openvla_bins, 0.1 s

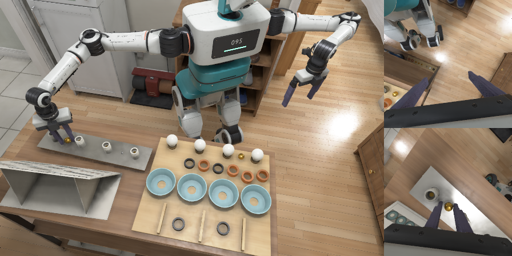R -544 51 1055, -3 61 79, 93 -27 24, 34. L 473 -127 1087, -3 61 79, 93 -28 25, 128. Base. Camera 935, 3 -61 -79

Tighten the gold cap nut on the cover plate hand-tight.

128 128 128 128 128 128 69 128 128 128 128 128 128 255 128 128 128
